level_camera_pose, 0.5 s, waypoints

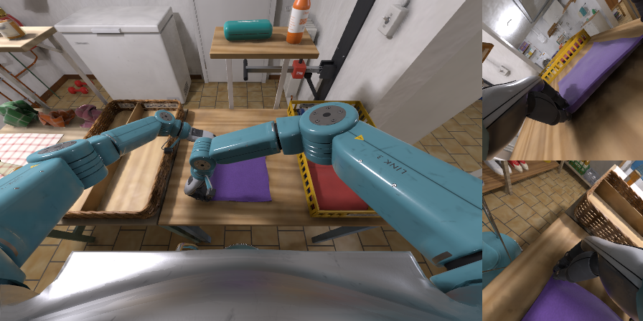R -120 556 200, 36 93 -9, -93 36 -3, 0, tips 16 40 126, 23 50 125, 4 52 126. L -113 558 410, 31 95 6, -95 31 2, 0, tips 14 -39 125, 21 -51 126, 4 -50 126. Base. Head 0 57. Camera 583, 0 84 54, 100 0 0
R470639300536593491407536497000t500500500i500500500m500500500 L472639352531595506405531502000t500500500i500500500m500500500 B500500500 E500500

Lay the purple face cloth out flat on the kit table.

R470639299533594491406533497000t500499499i498507500m500504500 L471640353531595506405531502002t502502499i500495499m501493499
